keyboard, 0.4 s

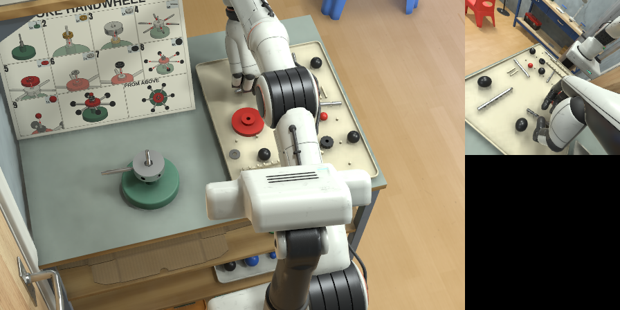R 98 1402 1126, -5 99 13, 40 14 -91, 8, tips 24 46 155, 25 88 157, 9 62 105, -14 57 94, -30 56 84. Base. Camera 2333, 3 84 54, 100 -3 0

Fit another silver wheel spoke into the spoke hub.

> f1 s1 x1
